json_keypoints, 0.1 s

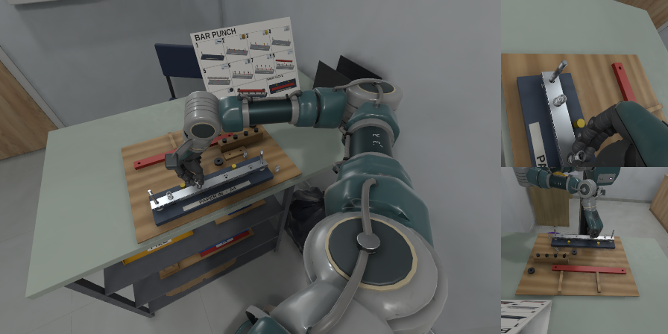R 450 -233 876, -23 -10 -97, 91 33 -25, 4, tips 15 38 125, 24 58 125, 7 56 125, -10 41 59, -21 41 53. Base. Camera 104 -62 1349, 43 -48 -76, -75 -67 0
{"arm": {"points": [477.8, -220.7, 991.9, 438.9, -237.3, 878.9, 461.2, -229.3, 872.7], "thumb": [15.0, 37.7, 124.7], "index": [23.5, 58.4, 125.4], "middle": [6.7, 55.9, 125.3], "ring": [-10.2, 41.4, 58.7], "little": [-21.5, 41.0, 53.3]}, "base": [0.0, 0.0, 0.000]}

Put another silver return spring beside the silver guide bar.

{"arm": {"points": [478.8, -220.4, 989.3, 442.0, -236.2, 875.7, 460.2, -229.6, 870.7], "thumb": [15.2, 43.8, 123.1], "index": [22.9, 55.8, 124.6], "middle": [6.5, 53.6, 124.0], "ring": [-10.4, 41.7, 58.6], "little": [-21.0, 41.0, 53.1]}}
